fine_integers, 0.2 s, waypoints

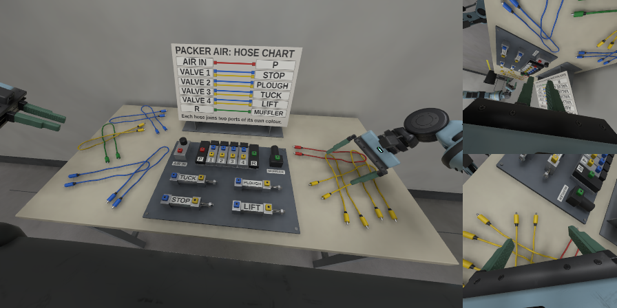R 513 -334 98, -6 56 -82, 72 59 36, 110. L 469 516 252, 25 -70 -67, 94 34 0, 25. Base. Head 5 50. Camera 175 7 521, 64 6 -76, 9 -100 0
51256,-33425,9838,-10592,-25462,-7558,11000,46901,51592,25237,13759,19508,-6118,2523,0,0,0,935,8705

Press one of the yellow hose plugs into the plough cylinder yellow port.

48992,-32318,10960,-10998,-23308,-7106,11000,46904,51597,25233,13759,19499,-6114,2523,5,1,0,936,8699
